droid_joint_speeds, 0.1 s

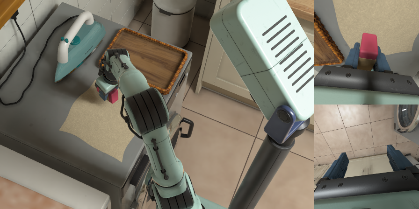R joints -38 5 -5 88 -21 91 32, 295 -104 266, 0 0 -100, 0 100 0, 94. L joints 38 -6 -7 112 -19 45 34, 188 512 87, 6 20 -98, -94 35 1, 34. Torso joints 280. Camera -514 88 1354, 49 17 -85, 41 -91 5

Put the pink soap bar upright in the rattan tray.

[0.00, 0.00, 0.00, 0.00, 0.00, 0.00, 0.00, 0.00, -0.07, 0.28, -0.07, -0.39, 0.32, 0.10, -0.96, 0.68, 0.000]
